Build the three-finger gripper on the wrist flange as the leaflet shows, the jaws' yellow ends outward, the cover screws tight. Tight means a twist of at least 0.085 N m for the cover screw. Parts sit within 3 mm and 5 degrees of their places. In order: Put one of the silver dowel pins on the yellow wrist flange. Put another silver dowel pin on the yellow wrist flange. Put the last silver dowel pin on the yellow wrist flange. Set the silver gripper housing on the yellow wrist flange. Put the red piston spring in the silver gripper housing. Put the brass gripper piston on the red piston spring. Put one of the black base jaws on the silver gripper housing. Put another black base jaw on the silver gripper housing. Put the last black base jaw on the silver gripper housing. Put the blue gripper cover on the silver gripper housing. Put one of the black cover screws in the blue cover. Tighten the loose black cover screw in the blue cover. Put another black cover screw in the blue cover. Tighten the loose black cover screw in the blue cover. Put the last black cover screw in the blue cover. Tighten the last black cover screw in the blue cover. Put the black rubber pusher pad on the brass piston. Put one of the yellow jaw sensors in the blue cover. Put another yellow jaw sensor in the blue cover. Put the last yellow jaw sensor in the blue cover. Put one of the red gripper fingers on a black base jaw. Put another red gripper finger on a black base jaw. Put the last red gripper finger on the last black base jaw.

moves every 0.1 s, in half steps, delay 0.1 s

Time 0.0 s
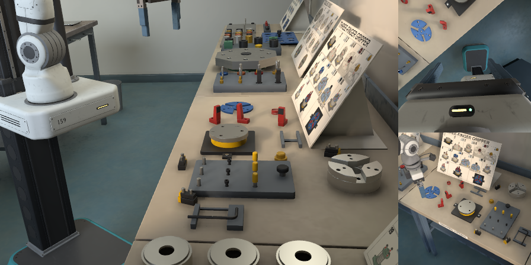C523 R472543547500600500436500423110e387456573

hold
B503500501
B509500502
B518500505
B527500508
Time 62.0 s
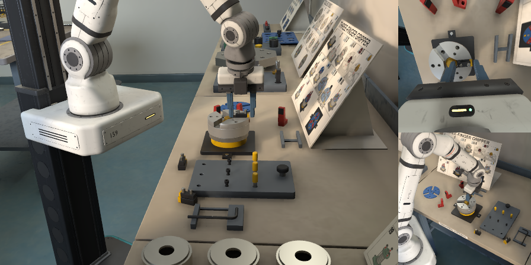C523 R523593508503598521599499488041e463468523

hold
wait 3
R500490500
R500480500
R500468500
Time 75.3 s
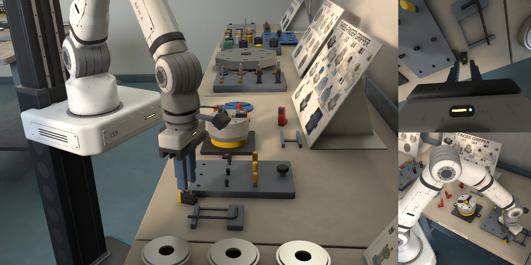C523 R488604439500600500456500410024e452477492

hold
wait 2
R500508500
R500518500
R500524500
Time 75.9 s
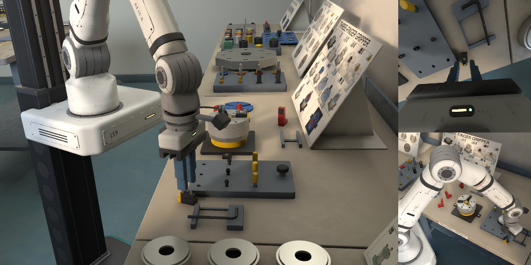C523 R488604439500600500456500410024e452477492

R500524500
R500518502
R500512500
hold
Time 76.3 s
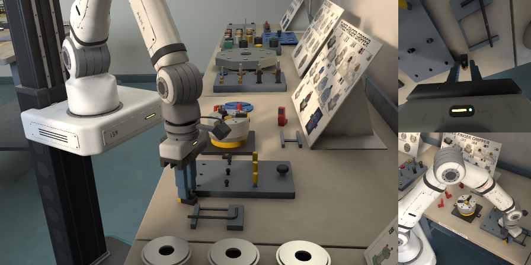C523 R488609439500600500456500410024e454479490

hold
R500500500500500500476
hold
hold
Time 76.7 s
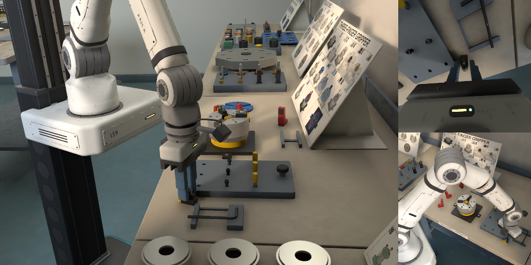C523 R488610439500600500456500410022e454480489

hold
hold
hold
R500484502
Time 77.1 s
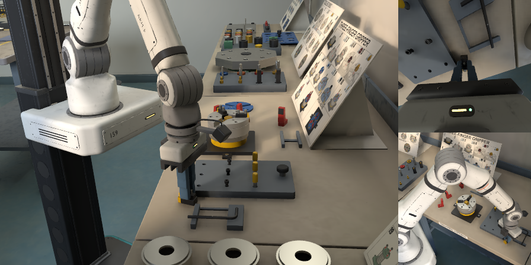C523 R488610439500600500456500410011e454480489

R500466502
R500448502500492500500
R500436508500482502500
R509424528502466502500
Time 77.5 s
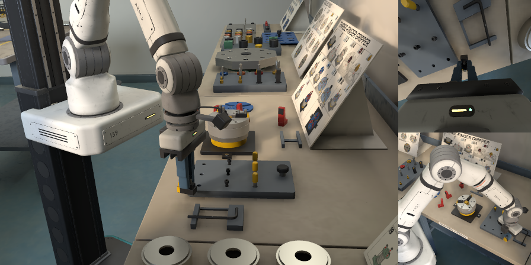C523 R488604439500600500458500409011e452477492

R518420553502452502500
R524432577502444502500
R529448591504442502500
R533464601506442502500
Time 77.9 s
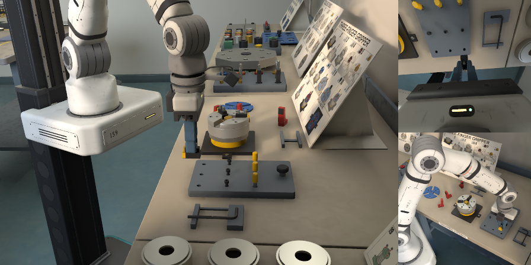C523 R492587452498600500493500400011e448468504

R535474605506444502500
R535484605504444502500
R533488603504444502500
R529494591506450502500
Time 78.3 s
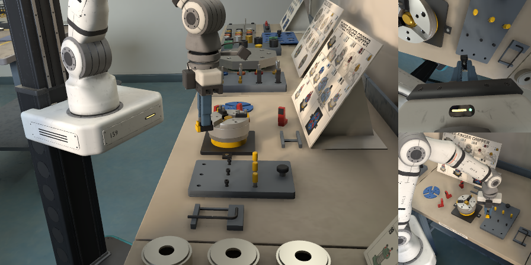C523 R498583471496600502529503404011e447463517

R524496575506460500500
R520500557504470500500
R518500549502474500500
R518502551504472500500
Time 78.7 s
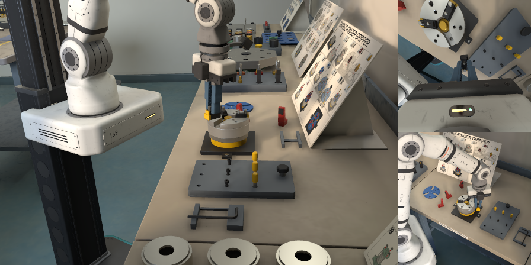C523 R504582488495600503559506419011e448462524

R520504557504468500500
R520516557504466500500
R516526550504468500500
R509528530504480500500
